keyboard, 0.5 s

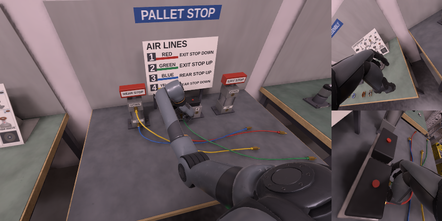R 90 580 574, -27 96 6, 96 27 -4, 10, tips 15 29 106, 26 65 109, 6 45 65, -13 42 58. L -512 332 85, 0 100 0, 47 0 -88, 38, tips 17 -9 123, 27 -84 125, 6 -44 75, -13 -40 67. Base. Head -28 42. Camera 620, 0 67 74, 100 0 0

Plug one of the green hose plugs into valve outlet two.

R> r1 s5 e1 z2 thumb 2 0 1 index 0 -1 0 middle 0 -1 5 ring 0 -1 5 B 0 0 -0.1
